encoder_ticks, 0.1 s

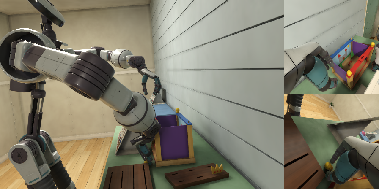R joints 87 49 -115 105 112 -28 -87, 515 -99 785, 22 14 -97, -40 92 4, 15, tips 21 33 153, 23 83 155, 9 54 93. L joints 125 70 -121 122 -92 37 -150, 584 215 1102, -13 -26 -96, -89 45 0, 38, tips 21 -29 153, 30 -87 154, 6 -87 155. Torso joints 541. Base. Camera 474 -1225 1252, 4 99 -11, 100 -5 -9
3043,2601,735,3247,3319,1732,1059,15,21,33,153,23,83,155,9,54,93,3469,2841,667,3434,1007,2464,343,38,21,-29,153,30,-87,154,6,-87,155,541,0,0,2048

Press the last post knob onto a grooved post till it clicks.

3040,2601,734,3246,3317,1734,1059,16,21,32,154,23,83,155,9,54,92,3469,2841,667,3434,1007,2464,343,38,21,-29,153,30,-87,154,6,-87,155,540,0,0,2048
